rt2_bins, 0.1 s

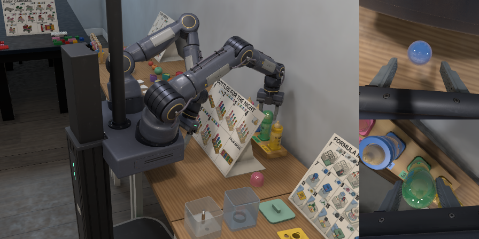R 645 -98 143, 1 0 -100, 59 -81 1, 55. L 223 -20 76, -43 -5 -90, -11 99 0, 72. Base. Camera -496 -1266 954, 44 76 -47, 87 -49 3

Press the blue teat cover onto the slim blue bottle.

0 128 128 130 128 128 128 151 124 128 119 128 128 128 87 128 128 128
